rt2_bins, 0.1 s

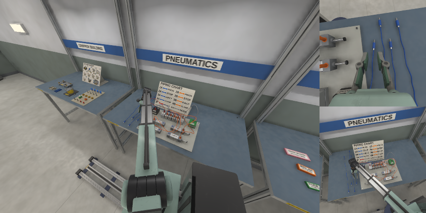R 388 -645 86, 17 56 -81, 96 -29 0, 25. Base. Camera -22 88 852, 20 -74 -65, -96 -27 0

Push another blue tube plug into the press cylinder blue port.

0 128 128 128 128 128 128 190 128 128 128
